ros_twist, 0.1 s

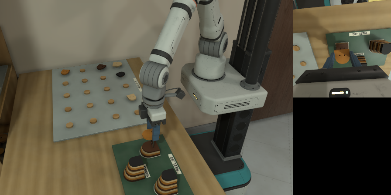R 450 380 104, 0 0 -100, -6 100 0, 47. Base. Camera 630 1005 709, -20 -79 -58, -97 25 0

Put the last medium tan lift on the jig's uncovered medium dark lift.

twist: {linear: {x: 0.000, y: 0.002, z: -0.060}, angular: {x: 0.00, y: 0.00, z: 0.00}}
gripper: {position: 0.036}
cmd_vel: {linear: {x: 0.000, y: 0.000}, angular: {z: 0.00}}
